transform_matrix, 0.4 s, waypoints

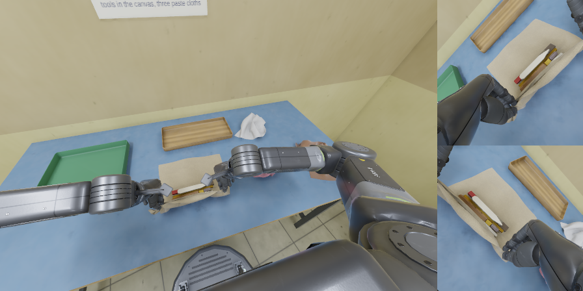R 320 -113 90, -24 0 -97, 95 21 -24, 0, tips 16 39 126, 21 52 126, 4 48 126, -12 47 122, -28 49 110. L 320 115 90, -24 0 -97, -95 20 23, 0, tips 14 -38 125, 22 -50 126, 4 -46 125, -13 -47 122, -28 -49 109. Base. Camera 82 -22 601, 64 -19 -74, -27 -96 1
right matrix: -0.204 0.948 -0.243 0.320 0.978 0.210 -0.002 -0.113 0.049 -0.238 -0.970 0.090; gripper: 0.000; thumb: 0.016 0.039 0.126; index: 0.021 0.052 0.126; middle: 0.004 0.048 0.126; ring: -0.012 0.047 0.122; little: -0.028 0.049 0.110
left matrix: -0.196 -0.951 -0.239 0.320 -0.979 0.203 -0.003 0.115 0.052 0.233 -0.971 0.090; gripper: 0.000; thumb: 0.014 -0.038 0.125; index: 0.022 -0.050 0.126; middle: 0.004 -0.046 0.125; ring: -0.013 -0.047 0.122; little: -0.028 -0.049 0.109
base: 0.000 0.000 0.000

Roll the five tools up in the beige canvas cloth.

right matrix: -0.204 0.955 -0.215 0.335 0.978 0.209 0.000 -0.112 0.045 -0.210 -0.977 0.109; thumb: 0.016 0.054 0.121; index: 0.020 0.044 0.123; middle: 0.005 0.044 0.124; little: -0.027 0.049 0.110
left matrix: -0.197 -0.956 -0.216 0.335 -0.979 0.203 -0.006 0.114 0.049 0.211 -0.976 0.110; thumb: 0.016 -0.049 0.121; index: 0.020 -0.043 0.122; middle: 0.004 -0.044 0.123
